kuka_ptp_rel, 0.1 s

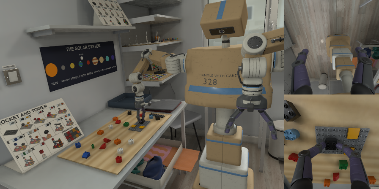R joints 73 130 -114 124 -51 -10 76, 18 -550 45, 1 0 -100, 100 2 1, 25, tips 0 -23 147, 0 19 147. L joints 120 9 -110 94 -73 27 -96, 391 120 234, 0 0 -100, 0 -100 0, 126, tips 0 75 146, 0 -74 147. Torso joints 504. Base. Camera 1113 109 591, -83 -48 -27, -47 87 -10

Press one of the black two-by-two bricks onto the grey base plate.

R: PTP_REL {A1 0.13, A2 -0.13, A3 -0.34, A4 -0.11, A5 0.20, A6 -0.14, A7 -0.07}
R: GRIP(3.9)
